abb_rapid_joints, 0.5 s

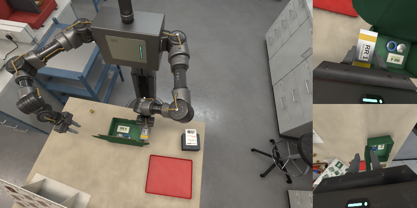R joints 82 45 -84 94 -71 8 43, 555 -241 1118, 4 41 -91, -99 -9 -8, 30. L joints 82 16 -118 118 -72 -42 14, 449 147 989, 37 2 -93, 3 -100 0, 50. Torso joints 936. Base. Camera 755 279 2036, -44 -8 -89, -19 98 0
T_ROB_R: MoveAbsJ [81.6,44.7,-83.9,93.7,-70.9,8.2,43.0], vmax, fine, tool0;
T_ROB_R: g_MoveTo 30.4;
T_ROB_L: MoveAbsJ [81.9,16.3,-118.1,118.1,-72.0,-42.3,14.3], vmax, fine, tool0;
T_ROB_L: g_MoveTo 49.6;
Set_torso [935.5];
Set_base [0.0,0.0,0.0];

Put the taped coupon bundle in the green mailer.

T_ROB_R: MoveAbsJ [81.7,44.6,-83.9,93.9,-71.0,8.1,43.3], vmax, fine, tool0;
T_ROB_L: MoveAbsJ [77.4,3.8,-121.2,102.6,-65.7,-40.8,11.6], vmax, fine, tool0;
T_ROB_L: g_MoveTo 39.8;
